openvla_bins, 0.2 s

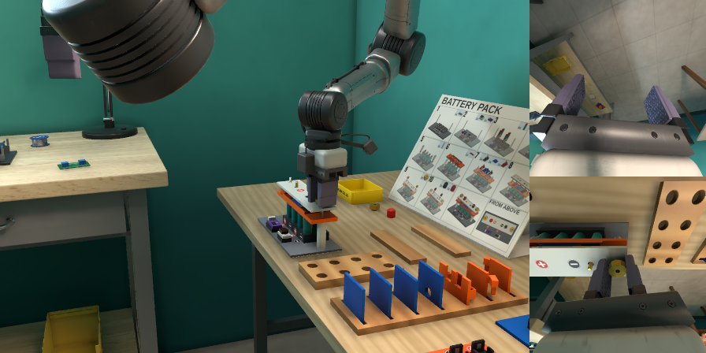R 113 41 1072, 2 96 27, 46 23 -86, 25. L -228 -143 701, 1 96 27, -23 26 -94, 94. Base. Camera 439, -1 -96 -26

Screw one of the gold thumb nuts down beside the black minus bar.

128 128 128 129 215 152 44 128 128 128 128 128 128 255 128 128 128
